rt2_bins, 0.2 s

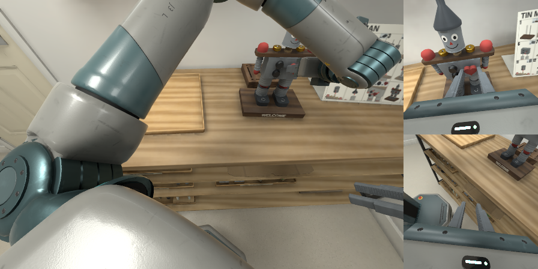R 455 -192 864, 13 70 -70, 98 -18 0, 33. L 732 87 978, 72 47 -50, 55 -84 0, 38. Base. Head 36 51. Camera 116 43 1265, 51 37 -78, 59 -81 0

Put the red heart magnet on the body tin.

0 128 128 128 128 128 128 190 130 130 128 129 128 128 181 128 128 128 128 128
